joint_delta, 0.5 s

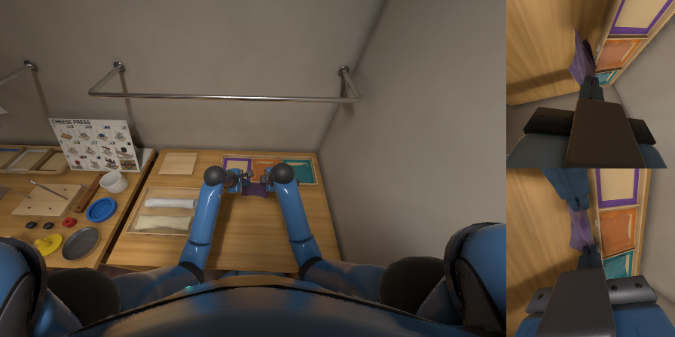R joints -17 6 118 2 -99 -73, 509 -74 167, 40 15 -90, 92 -1 40, 3. L joints -16 5 115 -160 90 -76, 509 15 169, 36 -46 -81, 91 -2 41, 3. Torso joints 715. Base. Camera 104 -2 832, 59 -2 -80, -3 -100 0

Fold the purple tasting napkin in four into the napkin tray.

R423545420423627560498 L596516467542434362501 B500500500
